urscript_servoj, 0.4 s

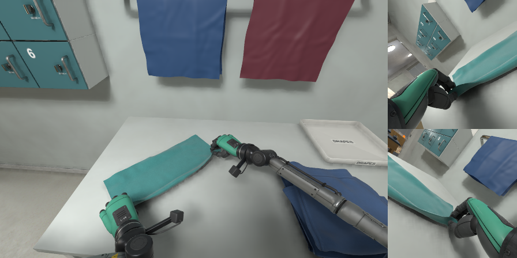R joints 51 30 -61 74 76 -17 -26, 634 -24 30, 36 35 -87, 61 61 50, 0, tips 15 46 121, 18 59 126, 3 54 124, -13 49 122, -28 51 109. L joints 28 51 -74 130 -27 -115 106, 370 243 32, 35 35 -87, -62 -61 -50, 0, tips 17 -44 122, 23 -58 127, 4 -57 126, -13 -49 122, -27 -52 109. Torso joints 264. Base. Head 6 31. Camera 135 9 532, 79 8 -61, 10 -100 -1
servoj([0.8941, 0.5185, -1.0684, 1.2999, 1.3300, -0.2971, -0.4473]) # right
rq_move(255) # right
set_thumb([0.015, 0.046, 0.121]) # right
set_index([0.018, 0.059, 0.126]) # right
set_middle([0.003, 0.054, 0.124]) # right
set_ring([-0.013, 0.049, 0.122]) # right
set_little([-0.028, 0.051, 0.109]) # right
servoj([0.4906, 0.8943, -1.2855, 2.2755, -0.4784, -2.0086, 1.8538]) # left
rq_move(255) # left
set_thumb([0.017, -0.044, 0.122]) # left
set_index([0.023, -0.058, 0.127]) # left
set_middle([0.004, -0.057, 0.126]) # left
set_ring([-0.013, -0.049, 0.122]) # left
set_little([-0.027, -0.052, 0.109]) # left
set_torso([0.264])
set_base([0.000, 0.000, 0.0000])
set_head([0.0997, 0.5495])

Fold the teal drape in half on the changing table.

servoj([0.8830, 0.5339, -1.0698, 1.3142, 1.3258, -0.2970, -0.4403]) # right
set_thumb([0.018, 0.065, 0.111]) # right
set_index([0.019, 0.038, 0.118]) # right
set_middle([0.004, 0.047, 0.121]) # right
servoj([0.4616, 0.8789, -1.2743, 2.2692, -0.4972, -2.0059, 1.8510]) # left
set_thumb([0.018, -0.065, 0.112]) # left
set_index([0.020, -0.039, 0.119]) # left
set_middle([0.004, -0.048, 0.121]) # left
